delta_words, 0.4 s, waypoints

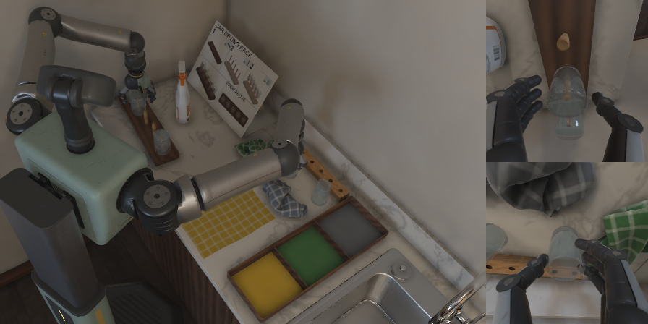R 282 1340 1144, 13 98 15, -75 -1 67, 52, tips 0 -38 145, 23 21 146, 0 32 146, -23 24 147. L -321 1307 1408, -7 98 16, -93 -1 -38, 81, tips 0 50 145, 23 -48 147, 0 -49 147, -23 -48 146. Base. Camera 2320, 6 76 64, 100 -8 0

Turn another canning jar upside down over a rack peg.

R up 42 near 1 close 15t500513498i500493498m500495499r500491498 L right 1 up 22 near 1t500500500i500500500m500500500r500500500 B500500500
